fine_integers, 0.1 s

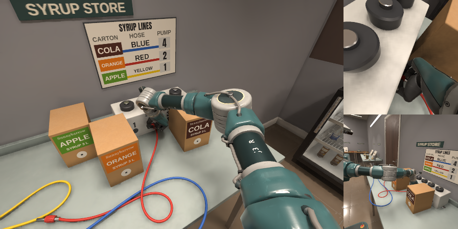R 693 -267 895, 25 33 -91, -1 -94 -34, 3, tips 16 35 105, 18 61 107, 6 45 63, -10 43 56, -22 41 51. Base. Head -30 36. Camera 124 -47 1419, 70 -40 -59, -50 -87 0
69293,-26661,89502,-27762,802,-3516,272,1633,3518,10515,1795,6130,10733,629,4450,6288,-1004,4337,5561,-2179,4141,5071,0,0,0,-5219,6282

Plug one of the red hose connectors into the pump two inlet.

69990,-26684,89694,-27739,777,-3575,0,2081,5614,9216,2295,4091,9408,631,4458,6290,-1017,4366,5539,-2138,4141,5072,20,2,5,-5219,6285
